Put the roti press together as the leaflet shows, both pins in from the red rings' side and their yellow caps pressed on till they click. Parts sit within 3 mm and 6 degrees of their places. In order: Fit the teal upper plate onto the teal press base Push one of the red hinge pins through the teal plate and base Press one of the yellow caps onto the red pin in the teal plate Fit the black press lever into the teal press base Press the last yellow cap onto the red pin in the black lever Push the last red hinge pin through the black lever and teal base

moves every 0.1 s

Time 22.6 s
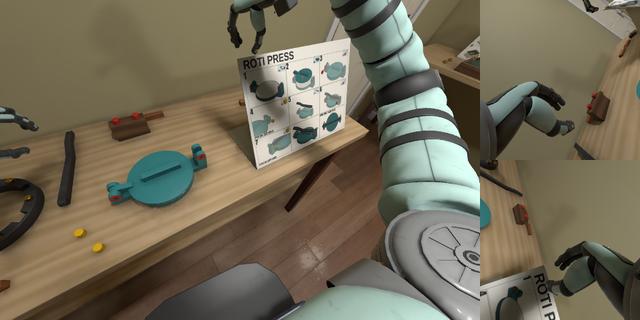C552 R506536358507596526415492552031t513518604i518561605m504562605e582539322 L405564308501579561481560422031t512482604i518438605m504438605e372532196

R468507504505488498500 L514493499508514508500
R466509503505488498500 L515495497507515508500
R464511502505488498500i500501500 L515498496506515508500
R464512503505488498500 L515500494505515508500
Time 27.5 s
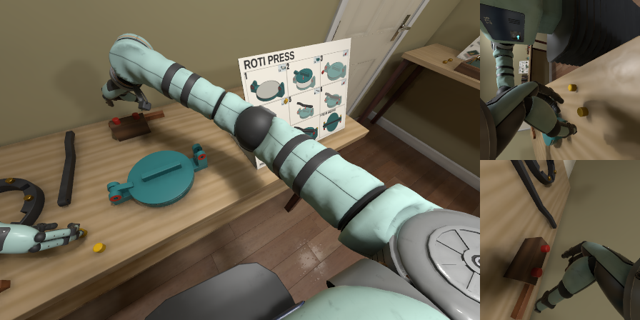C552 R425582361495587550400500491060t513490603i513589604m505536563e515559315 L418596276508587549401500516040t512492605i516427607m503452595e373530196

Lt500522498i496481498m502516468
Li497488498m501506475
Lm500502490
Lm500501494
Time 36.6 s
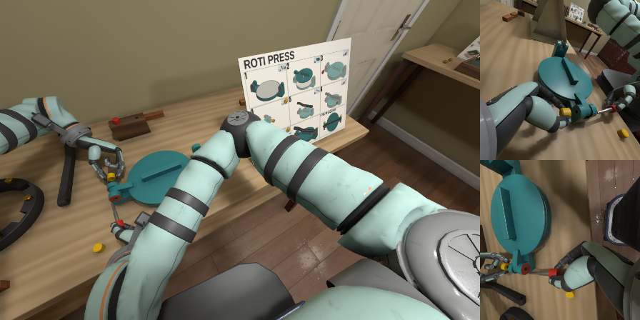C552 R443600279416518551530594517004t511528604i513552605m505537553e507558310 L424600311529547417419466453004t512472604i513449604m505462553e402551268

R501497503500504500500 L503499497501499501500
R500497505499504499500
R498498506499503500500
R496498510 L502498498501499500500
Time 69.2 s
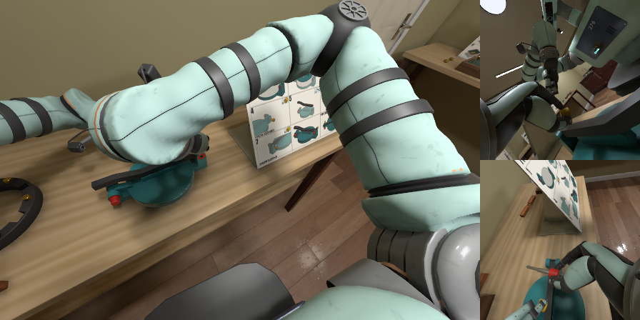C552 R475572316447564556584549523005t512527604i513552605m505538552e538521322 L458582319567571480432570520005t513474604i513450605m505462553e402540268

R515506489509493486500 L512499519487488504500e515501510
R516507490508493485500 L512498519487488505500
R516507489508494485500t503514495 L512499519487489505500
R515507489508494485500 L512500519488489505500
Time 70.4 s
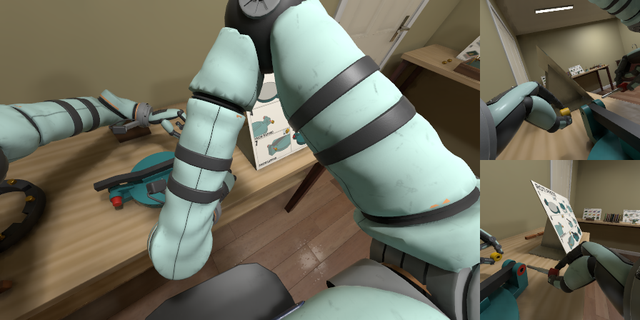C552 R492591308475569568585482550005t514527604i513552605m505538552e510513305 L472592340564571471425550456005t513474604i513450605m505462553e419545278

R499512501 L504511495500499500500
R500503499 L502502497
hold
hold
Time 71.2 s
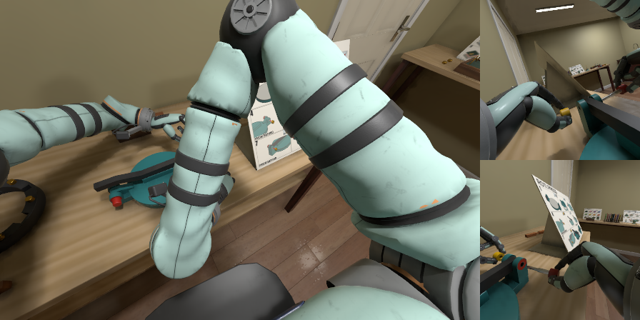C552 R491594308475569567585482550005t512527604i513552605m505538552e508516306 L472594339565571471426550456005t513474604i513450605m505462553e419546278

hold
hold
R500499499
L500498497
R500499499
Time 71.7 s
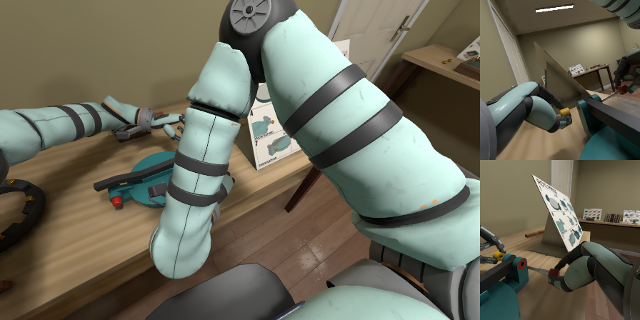C552 R491594308475569567585482550005t512527604i513552605m505538552e508516306 L472593339565571471426550456005t513474604i513450605m505462553e418546278

hold
hold
R499498500501501501500
R496497500502503501500 L502499498500499500500t503484494i503514495
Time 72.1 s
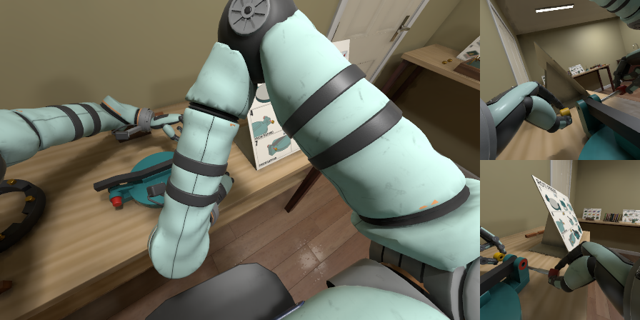C552 R490594308475569568586482549005t512527604i513552605m505538552e508516305 L472594339565571472426550456005t513474604i513450605m505462553e418546278

R495496502502503501500 L502499497
R494497506501502501500 L501498497500499500500
R494498509t503514495 L501498498500498500500
R494498512 L501499498500498500500
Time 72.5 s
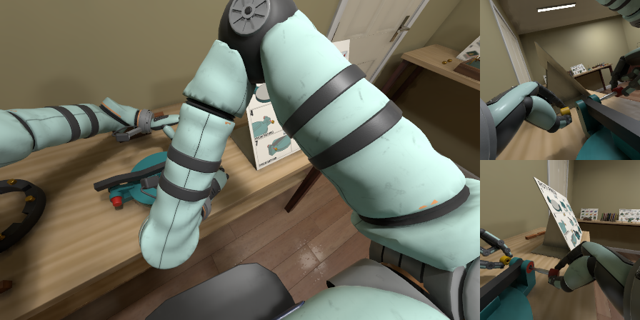C552 R488593312477568570587482546005t513527604i513552605m505538552e508517306 L472594339565571473427550454004t513473604i515449605m505462553e417545277

R492499515
R491499516 L501498498500499500500
R491498516e510510512
R492498514e509511511 L501498498499499500500
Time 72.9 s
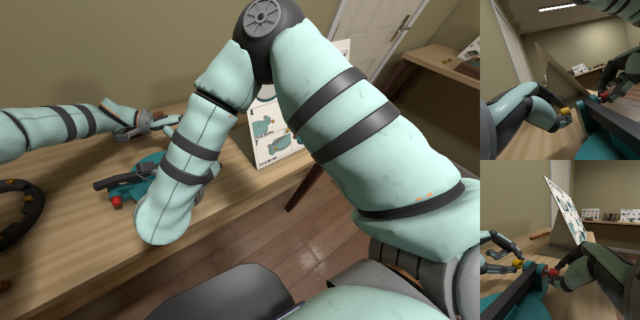C552 R484592319477568570587482546005t513527604i513552605m505538552e512518310 L473593338566571474428550452004t513473604i515449605m505462553e415543276

R496498508e505507506
Re502503502
hold
hold
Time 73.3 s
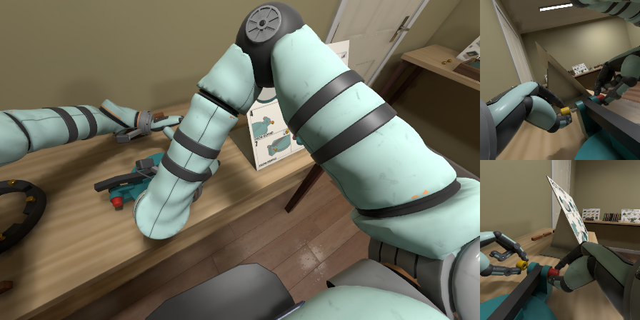C552 R483593321477567570587482546005t513527604i513552605m505538552e513521311 L472594338566570474428550452004t513473604i515449605m505462553e415544277

hold
hold
Lt503486496i501516494
hold
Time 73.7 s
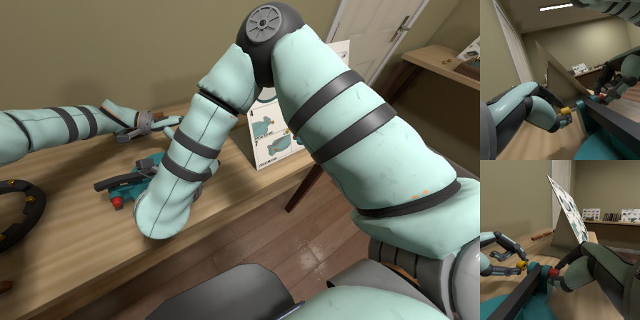C552 R483593321477567570587483546005t513527604i513552605m505538552e513521311 L472594338566570474428550452005t514473604i515450605m505462553e415544276

hold
R500499499 L501498498500499500500
hold
R500498500 L502499498499499499500t503484494
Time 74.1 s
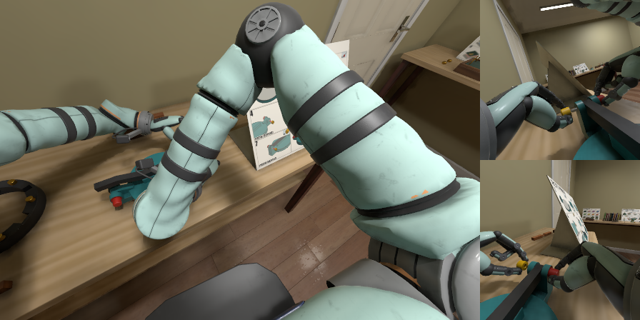C552 R482593321477568570587483546005t513527604i513552605m505538552e513521311 L472594338567570474428550451005t514474604i515450605m505462553e415544276

L503499498499498499500
L503499496
L503498494
L503499494
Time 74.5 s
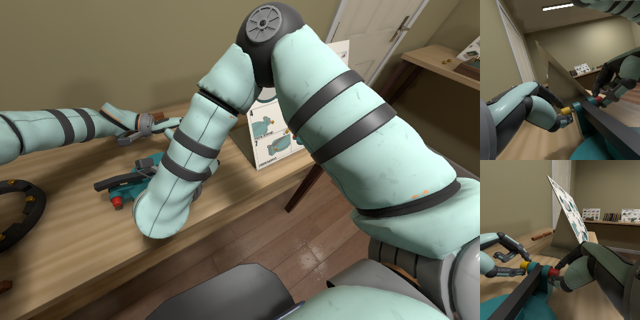C552 R482593321477567570587483546005t513527604i513552605m505538552e513521311 L474594337567569475430550449005t515473604i515450605m505462553e413543276

R500499500 L504499494
L504499494
L503498494
hold
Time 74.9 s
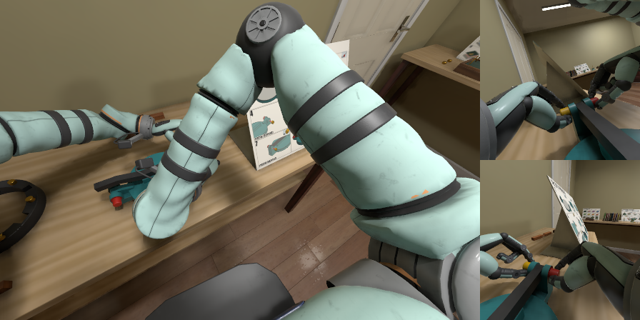C552 R482593321477568570587483546005t512527604i513552605m505538552e513521311 L474594335567570475430550449004t513473604i515450606m505462553e412542275

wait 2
Rt501507498i501493498 Lt502492498i500508497
R501498499t499500500i500499500 L501498500t500501500i500501500
R505494492t500499500i500501500 L497494506i500499500
R509488486t500499500i500501500 L493488512t500501500i500498500
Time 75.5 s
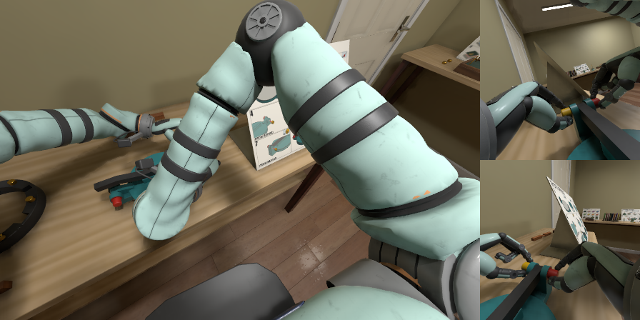C552 R483592320476567570587483546006t512526604i513552605m505538552e513519310 L474593336567569474430550449008t514476604i515449606m505462553e413542275

R509478485500501500500t500497500i500503500 L492477513t499500500i500498500
R507467488t501491500i500509500m500500502 L494468510t500501500i500497500
R505458491t501491500m500498506e514463486 L496459505t500508500i500491500m500501504
R503453494i500506500m500498507 L497453502t500507500i499492500m500502506
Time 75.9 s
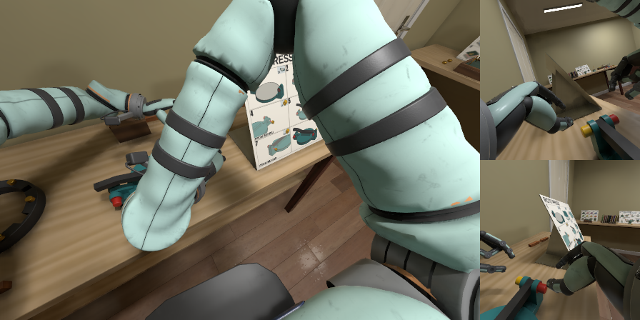C552 R486578314477567570587483546016t512520604i513559605m505537555e516505304 L471580341567569475430550449012t513478604i515445606m505462553e414536275

R502455497m500499506 L500454499m500502506
R501460500i500502500m500501504e520471486 L502459498i499498500m500500505e504477497
R501469500m500501503e516478488 L503469498i499499500m500499504
R501478500e512488494 L502478498
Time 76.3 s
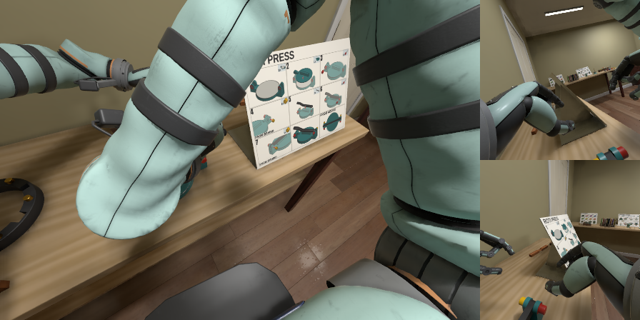C552 R487561314477568570587483546020t513517604i513562605m505537561e524491298 L471562341567570475430550449019t513483604i513439606m505464561e415525273

R501488500 L501488499
Lm500500501
hold
hold
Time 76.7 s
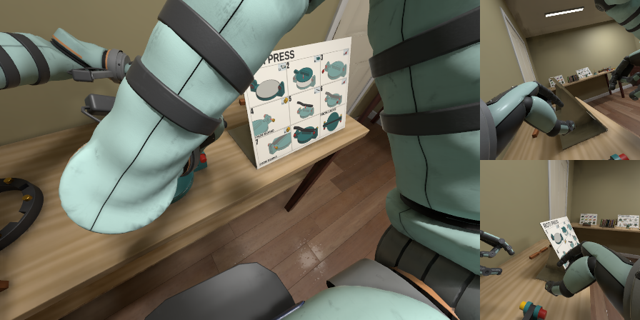C552 R487558314477568570587483545020t513517604i513563605m505537562e526489296 L471559341567569475430550449020t513483604i513438606m505463562e415523273

hold
hold
hold
hold
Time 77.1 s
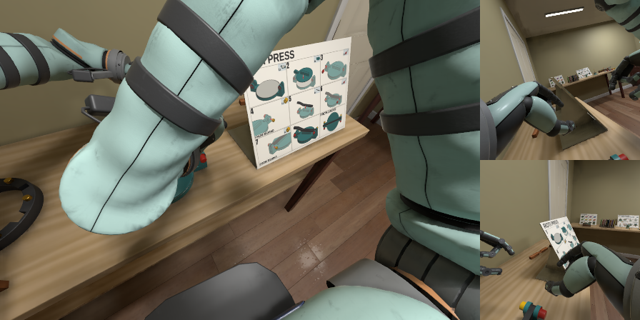C552 R487558314477567570587483545020t513517604i513563605m505537562e526489296 L471559341567569475430550449020t513483604i513438606m505463562e415523273

hold
hold
hold
hold
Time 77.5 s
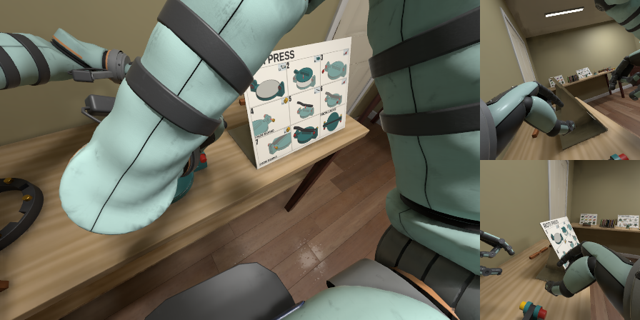C552 R487558314477567570587483545020t513517604i513563605m505537562e526489296 L471559341567569475430550449020t513483604i513438606m505463562e415523273

done
